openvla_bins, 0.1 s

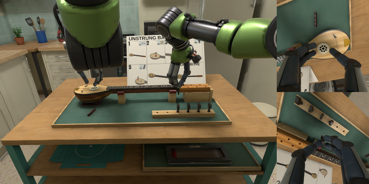R 159 -34 691, -1 91 42, -82 23 -52, 3, tips 0 -10 144, 12 10 146, -12 11 146. L -206 -48 767, 5 90 44, -92 -13 37, 34, tips 0 26 145, 12 -25 146, -12 -25 147. Base. Camera 1289, -5 -90 -44

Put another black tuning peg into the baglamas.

133 125 130 127 117 123 0 128 128 128 128 128 128 128 128 128 128 128 128 128 128 128 68 128 128 128 128 128 128 128 128 128 128 128 128
